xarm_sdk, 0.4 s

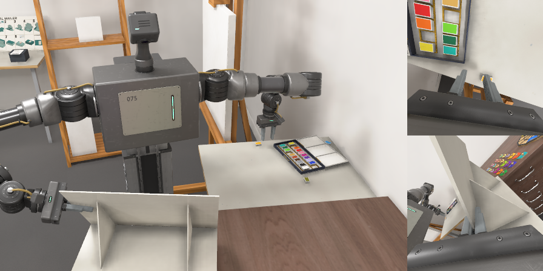R 418 -247 1065, 18 95 -27, 81 -30 -50, 3. L -98 596 852, 0 0 -100, -3 -100 0, 38. Base. Camera 1306 -180 1798, -82 26 -51, 30 95 0
right.set_servo_cartesian([417.9, -247.0, 1064.6, -118.0, -55.5, 12.7])
right.set_gripper_position(22)
left.set_servo_cartesian([-98.5, 595.9, 851.7, -179.8, -0.1, -1.9])
left.set_gripper_position(295)
base.move(0.0, 0.0, 0.0)

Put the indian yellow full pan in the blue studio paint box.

right.set_servo_cartesian([417.6, -246.9, 1065.7, -116.7, -55.9, 11.6])
right.set_gripper_position(1)
left.set_servo_cartesian([-119.1, 559.6, 839.5, -179.8, -0.1, -3.9])
base.move(0.1, 0.0, 0.0)
